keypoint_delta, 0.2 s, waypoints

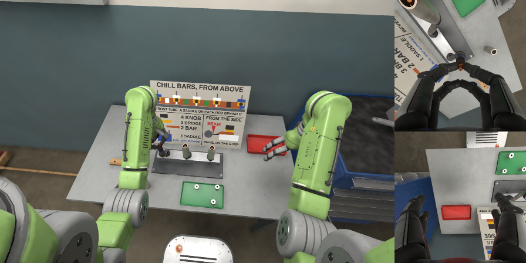R 326 592 306, 0 100 0, -100 0 9, 126, tips 18 -74 147, 18 74 147, -18 74 147, -18 -74 147. L -172 652 397, -1 100 0, -64 0 -77, 7, tips 19 12 145, 18 -11 145, -18 -4 142, -18 5 142. Base. Head 5 55. Camera 1634, 0 82 57, 100 0 0

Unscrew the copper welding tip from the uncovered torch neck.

R500500500501500499501500499 L498500496509500504495500497t500470482i500542470m500533475r500467475 B500500500 E501500
